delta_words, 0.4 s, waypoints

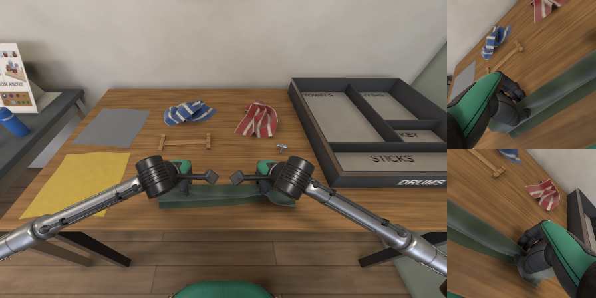R 115 480 278, 0 100 -5, -1 5 100, 8, tips 15 34 123, 21 58 126, 4 57 125, -12 56 121, -28 54 110. L -111 480 280, 0 100 -5, 0 -5 -100, 12, tips 15 -27 125, 21 -54 126, 4 -55 125, -13 -55 122, -28 -51 109. Base. Head 0 43. Camera 535, 0 74 67, 100 0 0

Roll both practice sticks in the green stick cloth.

R left 1 up 7 away 7 tipnear 1 close 8t501508497i499493498m500497500r500499501l500499499 L right 1 up 8 away 8 tipnear 1 close 12t501485496i500507498m500504499r501504499l500501500 B500500500
